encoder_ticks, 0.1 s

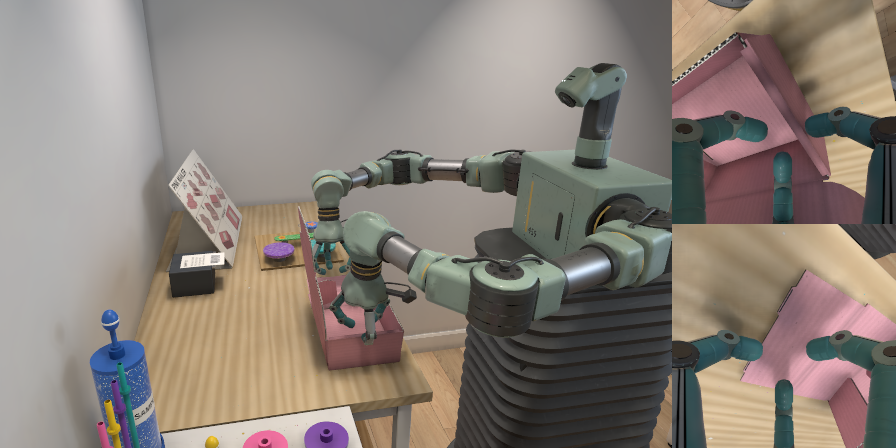R joints 79 51 -80 87 -118 101 92, 536 -298 30, -1 21 -98, -2 98 21, 44, tips 0 -29 133, 26 15 133, -26 15 133. L joints 89 25 -87 91 -119 102 126, 530 66 80, 0 -15 -99, -2 99 -15, 35, tips 0 29 132, 20 -13 131, -20 -13 131. Torso joints 306. Base. Camera 726 923 677, -15 -91 -38, -99 17 -1
2942,2629,1135,3036,700,3197,3094,44,0,-29,133,26,15,133,-26,15,133,3061,2331,1054,3083,692,3204,3478,35,0,29,132,20,-13,131,-20,-13,131,306,0,0,2048

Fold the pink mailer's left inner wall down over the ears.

2942,2628,1135,3035,700,3197,3093,44,0,-30,132,26,15,133,-26,16,134,3057,2319,1088,3082,708,3189,3495,42,0,30,133,24,-15,132,-24,-15,133,306,0,0,2048
